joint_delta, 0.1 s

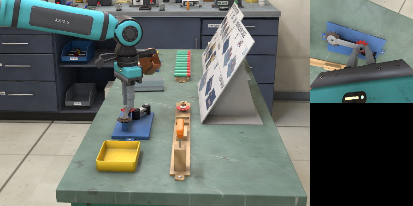R joints -21 0 104 0 76 -8, 609 213 71, 0 0 -100, -49 87 0, 22. Camera 786 -1182 556, -6 94 -33, 100 6 -1

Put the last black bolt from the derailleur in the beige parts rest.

R501501500500500499478
